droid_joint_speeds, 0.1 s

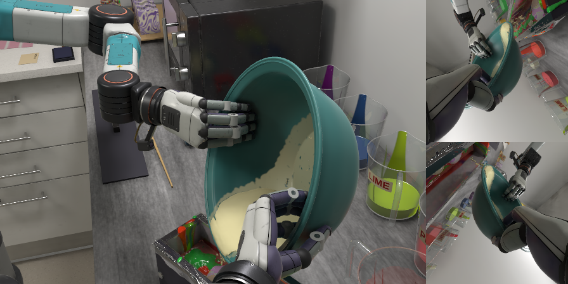R joints 29 49 22 69 114 -83 -144, 564 -497 245, 97 19 -15, -17 98 12, 0, tips 15 45 121, 22 57 122, 2 58 123, -13 59 119, -27 63 108. L joints 81 2 -91 98 -8 -57 9, 547 -257 247, 99 -5 -15, 3 99 -12, 0, tips 15 -45 121, 21 -57 122, 3 -59 123, -13 -60 120, -28 -64 108. Torso joints 455. Camera 355 -886 649, 18 82 -54, 97 -24 -4

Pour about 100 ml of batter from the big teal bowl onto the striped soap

[0.02, 0.00, -0.03, 0.01, -0.03, 0.05, 0.08, 1.00, 0.000, 0.000, 0.000, 0.000, 0.000, 0.000, 0.000, 0.000, 0.000, 0.000, 0.000, 0.000, 0.000, 0.000, 0.000, 0.03, 0.01, 0.02, -0.02, 0.10, 0.05, -0.02, 1.00, 0.000, 0.000, 0.000, 0.000, 0.000, 0.000, 0.000, 0.000, 0.000, 0.000, 0.000, 0.000, 0.000, 0.000, 0.000, 0.000]
